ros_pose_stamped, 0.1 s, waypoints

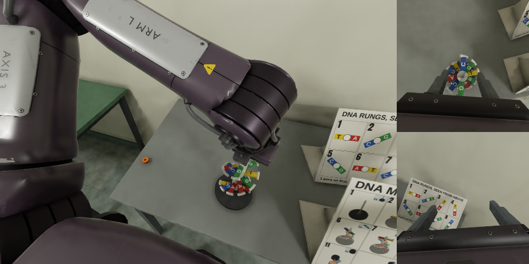R 510 -668 456, 91 36 -20, 41 -80 43, 110. L 414 25 258, 45 -5 -89, -12 -99 0, 60. Base. Head 26 47. Camera 126 32 620, 61 30 -73, 44 -90 0
right_pose: {position: {x: 0.5096, y: -0.6684, z: 0.4555}, orientation: {x: 0.708, y: 0.312, z: 0.633, w: 0.026}}
right_gripper: {position: 0.1100}
left_pose: {position: {x: 0.4142, y: 0.0253, z: 0.2584}, orientation: {x: 0.971, y: -0.057, z: 0.233, w: 0.014}}
left_gripper: {position: 0.0599}
base: {forward: 0.0000, left: 0.0000, turn_left: 0.000}
head: {pan: 0.455, tilt: 0.820}

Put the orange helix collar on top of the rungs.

right_pose: {position: {x: 0.5093, y: -0.6684, z: 0.4559}, orientation: {x: 0.707, y: 0.314, z: 0.634, w: 0.021}}
left_pose: {position: {x: 0.4127, y: 0.0535, z: 0.2611}, orientation: {x: 0.971, y: -0.060, z: 0.233, w: 0.012}}
base: {forward: 0.0004, left: -0.0003, turn_left: 0.000}
head: {pan: 0.441, tilt: 0.819}
